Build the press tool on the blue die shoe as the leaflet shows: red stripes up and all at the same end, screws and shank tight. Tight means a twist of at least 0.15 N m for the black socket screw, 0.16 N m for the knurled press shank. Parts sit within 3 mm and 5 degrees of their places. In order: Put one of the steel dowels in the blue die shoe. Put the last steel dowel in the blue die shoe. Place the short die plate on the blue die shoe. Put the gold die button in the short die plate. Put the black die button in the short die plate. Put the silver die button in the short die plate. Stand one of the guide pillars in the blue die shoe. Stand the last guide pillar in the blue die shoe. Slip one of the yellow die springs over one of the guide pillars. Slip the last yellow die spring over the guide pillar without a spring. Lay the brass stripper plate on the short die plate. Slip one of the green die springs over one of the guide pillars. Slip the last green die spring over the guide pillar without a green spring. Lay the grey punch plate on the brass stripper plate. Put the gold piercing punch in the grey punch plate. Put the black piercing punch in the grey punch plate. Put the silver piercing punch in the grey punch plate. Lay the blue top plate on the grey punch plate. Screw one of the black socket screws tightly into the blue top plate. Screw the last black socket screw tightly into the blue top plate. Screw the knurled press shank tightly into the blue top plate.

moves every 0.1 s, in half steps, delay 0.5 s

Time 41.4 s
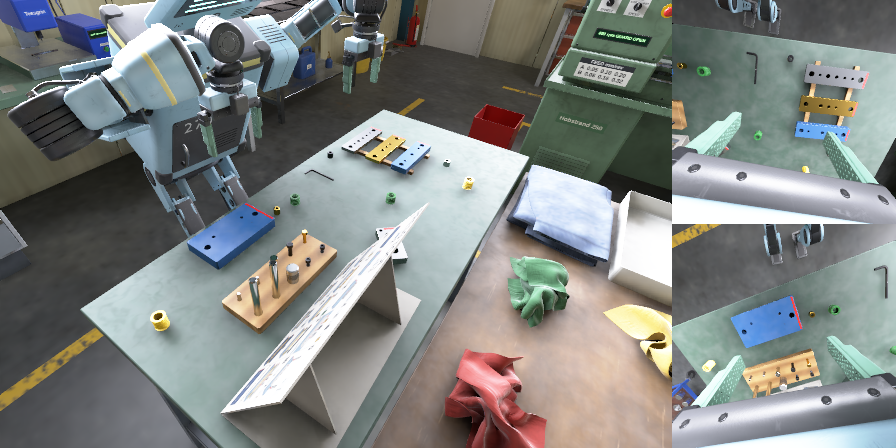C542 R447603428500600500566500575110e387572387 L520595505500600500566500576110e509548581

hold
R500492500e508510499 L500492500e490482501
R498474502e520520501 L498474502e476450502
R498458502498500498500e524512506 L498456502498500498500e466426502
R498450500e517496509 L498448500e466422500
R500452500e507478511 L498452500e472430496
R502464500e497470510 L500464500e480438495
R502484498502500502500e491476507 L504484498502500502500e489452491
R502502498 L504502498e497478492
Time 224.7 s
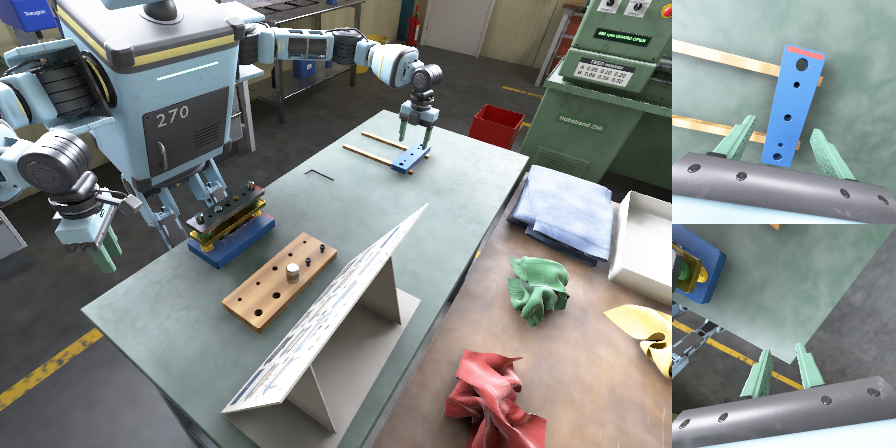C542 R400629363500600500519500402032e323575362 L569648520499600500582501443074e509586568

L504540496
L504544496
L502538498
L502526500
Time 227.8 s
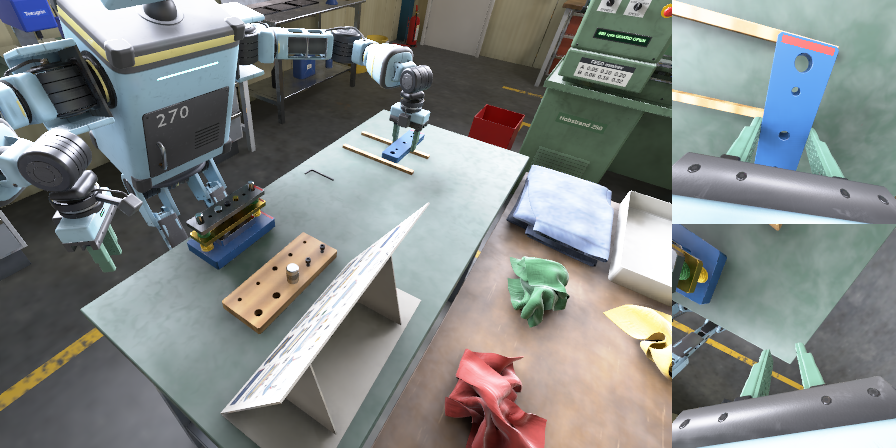C542 R400629363500600500519500402032e323575362 L557645510500600501582500443056e508585569

Re502492500 L414480430e513496453
L414482432e512496447
L412478430e512494439
L412480430e511494431
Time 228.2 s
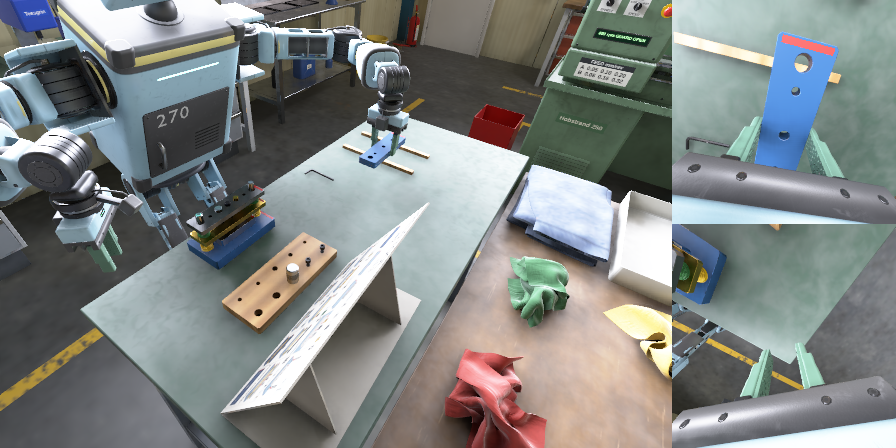C542 R400629363500600500519500402032e323575362 L539640494500600500582500443056e510584566

L412482430e507496422
L412476430e503492422
L410480432e500494416
L412480434e496492414
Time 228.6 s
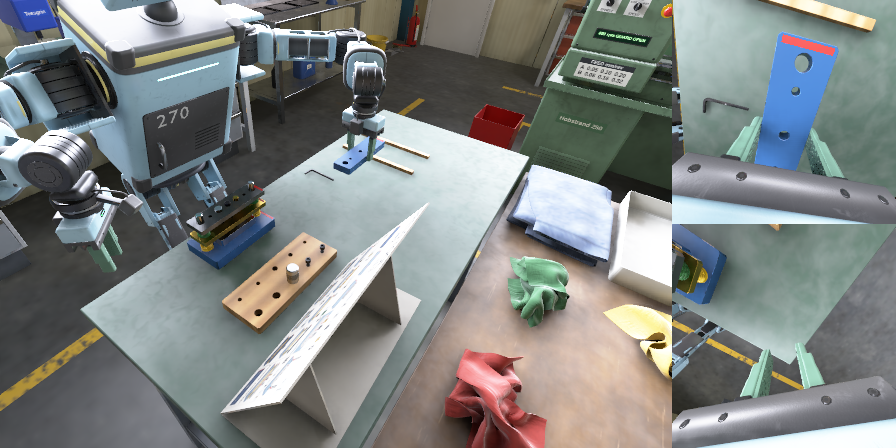C542 R401629363500600500519500402032e323574362 L520637479500600501582500443056e512584556

L412478432e490488409
L412480432e482490407
L412478432e476488406
L412478432e470486406
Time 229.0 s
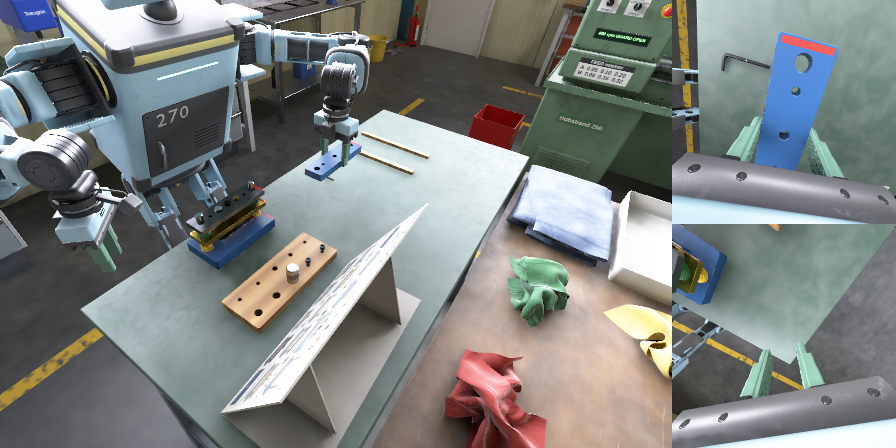C542 R400629363500600500519500402032e323574362 L500633464500600500582500443056e514583540

L412480434e464488407
L412478434e456486409
L414476434e450484412
L414478432e443484416
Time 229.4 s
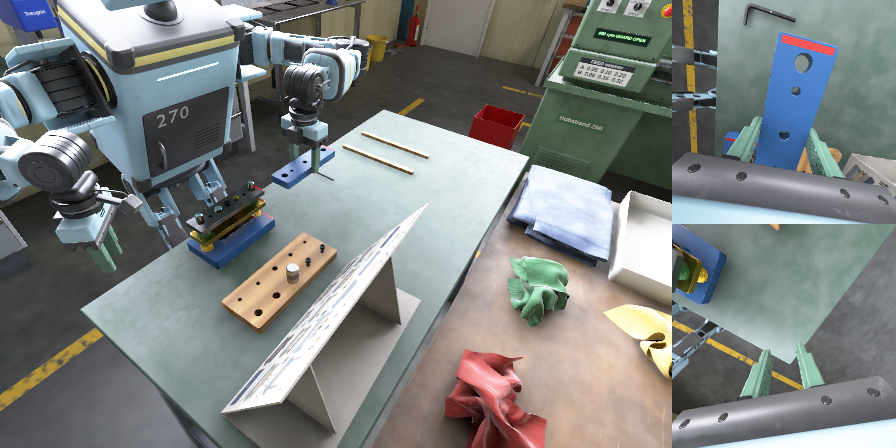C542 R400629363500600500519500402032e323574362 L479629447500600501582500443056e510580515

L416482434e439486420
L422490441e440490432
L445510458e457502455
L472524476
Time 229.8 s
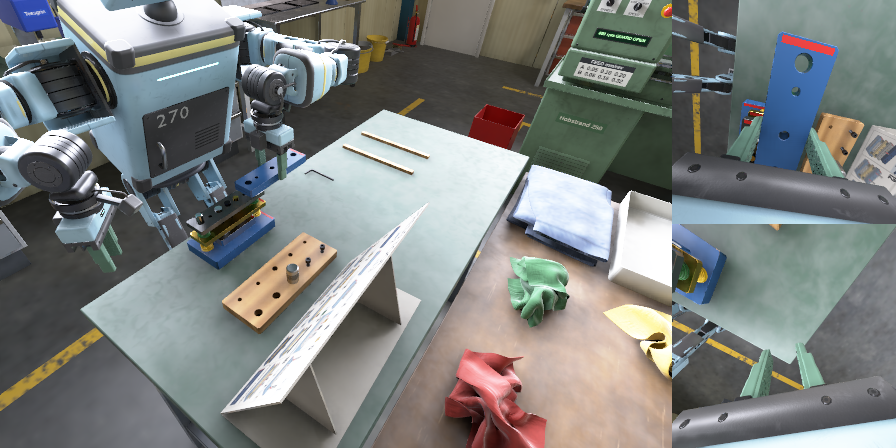C542 R400629363500600500519500402032e323574362 L462625435500600501582500443056e504578499

L491530491
L498524498
hold
L500500500
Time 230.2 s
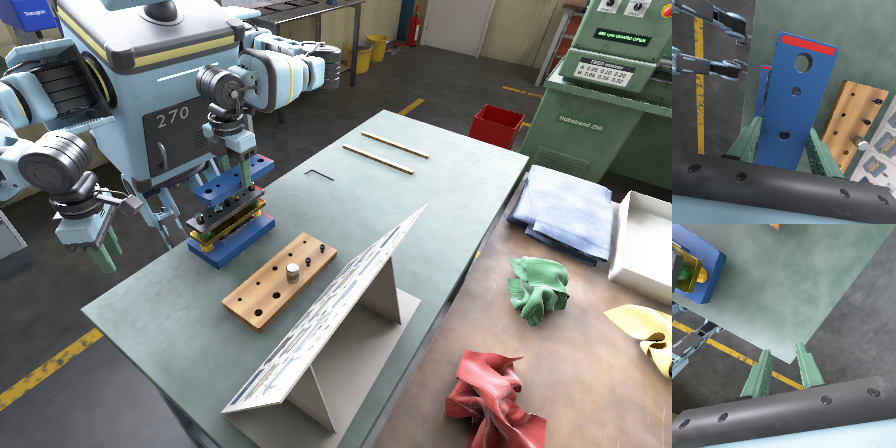C542 R400629363500600500519500402032e323574362 L444622420500600501582501443056e490576482

hold
hold
L500498502
L498500502
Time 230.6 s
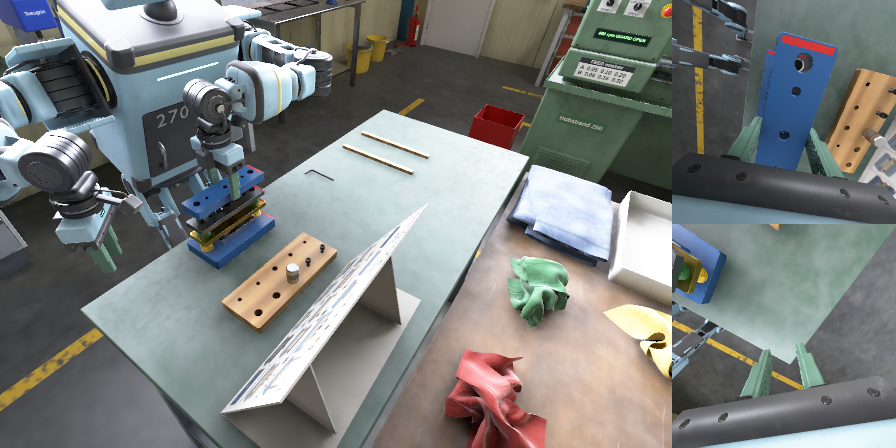C542 R401629363500600500519500402032e323574362 L440628417500600500582500443056e487579478

L498502500
L498504500
L500504500
L500506502
L500506500
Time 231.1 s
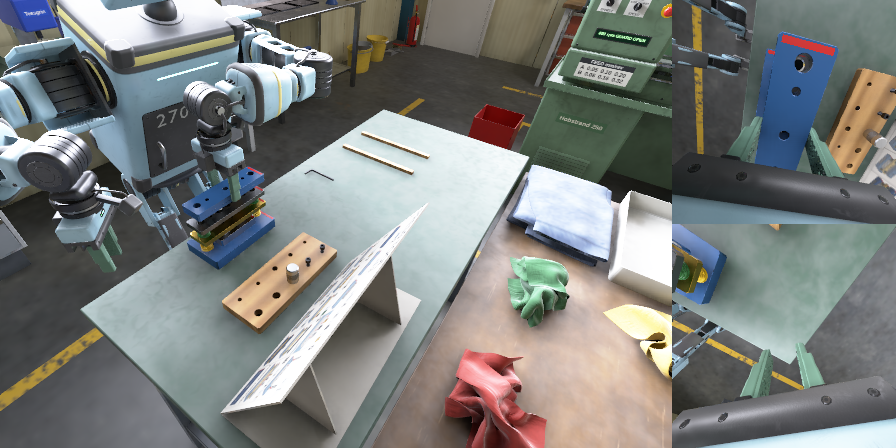C542 R400629363500600500519500402032e323574362 L440629417500600500582500443056e487579478

L500506500
L500508500
L500506500
L498502500
